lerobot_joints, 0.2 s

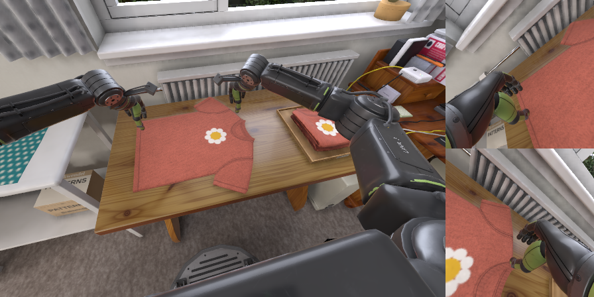R joints 76 38 -75 81 52 -68 47, 636 -208 70, 0 1 -100, 100 -2 0, 46, tips 15 16 124, 21 77 125, 4 78 125, -12 78 122, -28 80 110. L joints 93 34 -99 86 61 -62 61, 614 149 84, -1 0 -100, -100 1 1, 46, tips 15 -16 124, 21 -77 125, 4 -78 125, -12 -78 122, -28 -80 110. Torso joints 285. Base. Head -14 52. Camera 97 -19 507, 60 -15 -79, -25 -97 0
{"right_j1.pos": 76.2, "right_j2.pos": 37.9, "right_j3.pos": -74.6, "right_j4.pos": 81.0, "right_j5.pos": 52.2, "right_j6.pos": -67.7, "right_j7.pos": 46.6, "right_grip.pos": 48, "right_thumb_x.pos": 14.9, "right_thumb_y.pos": 16.0, "right_thumb_z.pos": 124.2, "right_index_x.pos": 21.0, "right_index_y.pos": 77.1, "right_index_z.pos": 125.0, "right_middle_x.pos": 4.1, "right_middle_y.pos": 77.6, "right_middle_z.pos": 125.0, "right_ring_x.pos": -12.4, "right_ring_y.pos": 78.0, "right_ring_z.pos": 121.8, "right_little_x.pos": -27.6, "right_little_y.pos": 80.1, "right_little_z.pos": 109.6, "left_j1.pos": 93.0, "left_j2.pos": 34.1, "left_j3.pos": -98.6, "left_j4.pos": 86.2, "left_j5.pos": 61.3, "left_j6.pos": -62.4, "left_j7.pos": 60.8, "left_grip.pos": 48, "left_thumb_x.pos": 14.7, "left_thumb_y.pos": -16.2, "left_thumb_z.pos": 123.9, "left_index_x.pos": 21.0, "left_index_y.pos": -77.1, "left_index_z.pos": 125.0, "left_middle_x.pos": 4.1, "left_middle_y.pos": -77.6, "left_middle_z.pos": 125.2, "left_ring_x.pos": -12.4, "left_ring_y.pos": -78.1, "left_ring_z.pos": 121.7, "left_little_x.pos": -27.5, "left_little_y.pos": -80.1, "left_little_z.pos": 109.6, "t1.pos": 285.1, "forward.pos": 0.0, "left.pos": 0.0, "turn_left.pos": 0.0, "pan.pos": -14.2, "tilt.pos": 51.6}

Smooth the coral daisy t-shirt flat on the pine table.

{"right_j1.pos": 75.7, "right_j2.pos": 36.9, "right_j3.pos": -74.7, "right_j4.pos": 79.7, "right_j5.pos": 51.7, "right_j6.pos": -66.9, "right_j7.pos": 46.5, "right_grip.pos": 48, "right_thumb_x.pos": 14.6, "right_thumb_y.pos": 16.5, "right_thumb_z.pos": 123.9, "right_index_x.pos": 20.9, "right_index_y.pos": 77.1, "right_index_z.pos": 125.0, "right_middle_x.pos": 4.1, "right_middle_y.pos": 77.4, "right_middle_z.pos": 124.9, "right_ring_x.pos": -12.5, "right_ring_y.pos": 77.8, "right_ring_z.pos": 121.7, "right_little_x.pos": -27.4, "right_little_y.pos": 79.7, "right_little_z.pos": 109.5, "left_j1.pos": 91.1, "left_j2.pos": 34.2, "left_j3.pos": -98.7, "left_j4.pos": 82.7, "left_j5.pos": 60.9, "left_j6.pos": -59.5, "left_j7.pos": 58.3, "left_grip.pos": 48, "left_thumb_x.pos": 14.7, "left_thumb_y.pos": -16.2, "left_thumb_z.pos": 123.9, "left_index_x.pos": 20.9, "left_index_y.pos": -77.1, "left_index_z.pos": 125.0, "left_middle_x.pos": 4.1, "left_middle_y.pos": -77.3, "left_middle_z.pos": 124.9, "left_ring_x.pos": -12.4, "left_ring_y.pos": -77.9, "left_ring_z.pos": 121.7, "left_little_x.pos": -27.6, "left_little_y.pos": -80.6, "left_little_z.pos": 109.6, "t1.pos": 285.1, "forward.pos": -0.1, "left.pos": 0.1, "turn_left.pos": 0.0, "pan.pos": -14.3, "tilt.pos": 51.6}
